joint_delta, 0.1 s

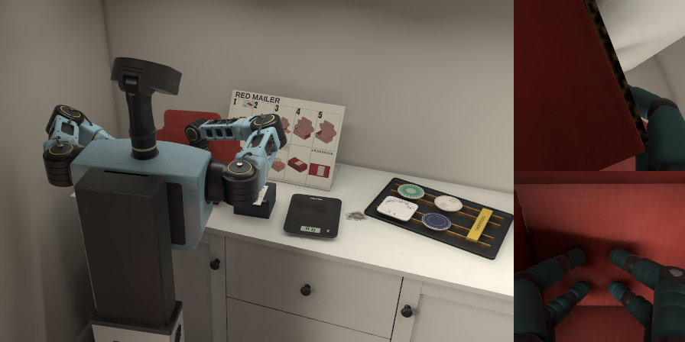R joints 94 12 -109 80 97 -73 -26, 486 -15 16, 1 -1 -100, -4 100 -1, 22, tips 18 -21 130, 19 17 129, -19 17 129, -19 -18 130. L joints 91 32 -121 126 17 -97 8, 489 134 67, 85 22 -47, -4 93 36, 5, tips 19 9 129, 19 -12 127, -19 0 128, -19 9 131. Torso joints 726. Base. Camera -1089 -471 1056, 85 14 -51, 17 -99 1

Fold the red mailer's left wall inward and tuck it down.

R487499493495493514499506t500499502i500504502m500504502r500497501 L501521508508505526508495t500483491i500517491m500523484r500466479 T498 B500500500
